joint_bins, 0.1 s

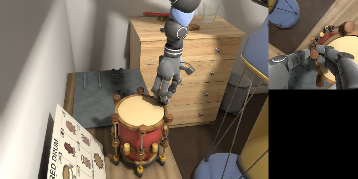R joints 109 18 -108 118 -71 10 155, 612 40 271, 0 1 -100, 83 56 1, 15, tips 0 -20 176, 15 15 177, -15 21 178. Torso joints 743. Base. Camera 889 672 782, -19 -79 -58, -98 21 3

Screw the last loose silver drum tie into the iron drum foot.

128 128 128 128 128 128 129 1 128 128 128 128 128 128 128 128 128 128 128 128 128
